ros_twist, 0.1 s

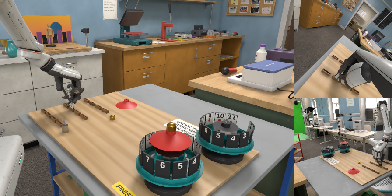R 326 599 70, 7 3 -100, 91 41 8, 1, tips 21 54 177, 34 77 178, 9 76 179, -14 57 93, -31 56 84. Base. Camera 335 -515 465, 29 89 -34, 95 -31 2

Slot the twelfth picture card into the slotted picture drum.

twist: {linear: {x: 0.000, y: 0.000, z: 0.000}, angular: {x: 0.00, y: 0.00, z: 0.00}}
gripper: {position: 0.000}
thumb: {thumb_x: 0.004, thumb_y: 0.049, thumb_z: -0.019}
index: {index_x: -0.003, index_y: 0.011, index_z: -0.002}
middle: {middle_x: 0.001, middle_y: -0.013, middle_z: -0.011}
ring: {ring_x: 0.000, ring_y: 0.009, ring_z: -0.010}
little: {little_x: 0.004, little_y: 0.000, little_z: -0.015}
cmd_vel: {linear: {x: 0.000, y: 0.000}, angular: {z: 0.00}}
